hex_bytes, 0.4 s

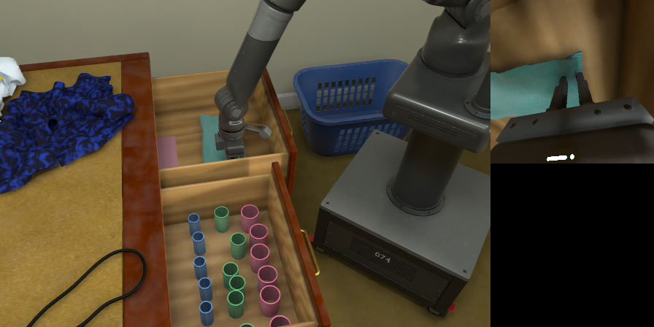R -36 958 899, -1 100 0, 18 0 -98, 20. Camera 977, 0 73 69, 100 0 0

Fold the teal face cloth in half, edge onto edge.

7FC7FE80D807804802E6B
